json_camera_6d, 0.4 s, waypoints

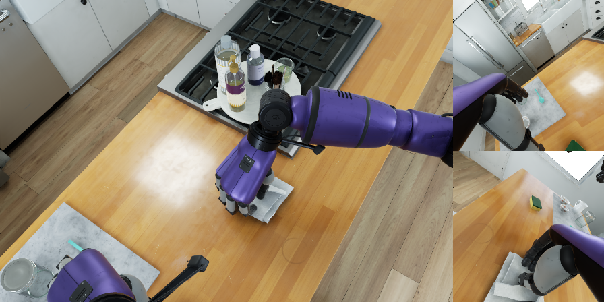R 87 151 1099, 16 44 88, -67 71 -23, 20, tips 26 58 218, 36 104 218, 7 104 218, -22 106 213, -48 108 191. L -203 292 721, 9 52 85, 82 45 -36, 168, tips 26 18 216, 37 -182 218, 7 -183 219, -22 -184 213, -49 -181 180. Camera 1060, -9 -52 -85
{"right": {"position": [0.087, 0.151, 1.099], "rotation": [0.724, 0.554, -0.410, -0.670, 0.706, -0.229], "gripper": 0.020, "thumb": [0.026, 0.058, 0.218], "index": [0.036, 0.104, 0.218], "middle": [0.007, 0.104, 0.218], "ring": [-0.022, 0.106, 0.213], "little": [-0.048, 0.108, 0.191]}, "left": {"position": [-0.203, 0.292, 0.721], "rotation": [0.566, -0.729, 0.385, 0.820, 0.449, -0.356], "gripper": 0.168, "thumb": [0.026, 0.018, 0.216], "index": [0.037, -0.182, 0.218], "middle": [0.007, -0.183, 0.219], "ring": [-0.022, -0.184, 0.213], "little": [-0.049, -0.181, 0.180]}}

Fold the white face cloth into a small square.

{"right": {"position": [0.091, 0.148, 1.102], "rotation": [0.724, 0.552, -0.412, -0.667, 0.712, -0.218], "gripper": 0.053, "thumb": [0.026, 0.042, 0.218], "index": [0.036, 0.122, 0.219], "middle": [0.007, 0.124, 0.220], "ring": [-0.021, 0.121, 0.213], "little": [-0.048, 0.119, 0.191]}, "left": {"position": [-0.204, 0.292, 0.721], "rotation": [0.566, -0.729, 0.385, 0.820, 0.449, -0.355], "gripper": 0.168, "thumb": [0.026, 0.018, 0.216], "index": [0.037, -0.182, 0.218], "middle": [0.007, -0.183, 0.219], "ring": [-0.022, -0.184, 0.213], "little": [-0.049, -0.181, 0.180]}}
